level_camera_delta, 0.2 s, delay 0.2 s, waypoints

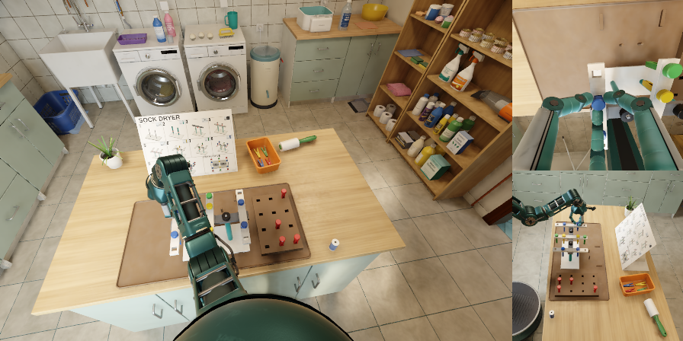R -272 665 415, 1 100 0, 91 -1 -41, 20, tips 0 -17 152, 17 10 152, -16 9 152. Base. Head 5 49. Camera 1735, 0 75 66, 100 0 0

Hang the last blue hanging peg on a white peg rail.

R553471520499501499511t500492501i504502500m496502500 B500500500
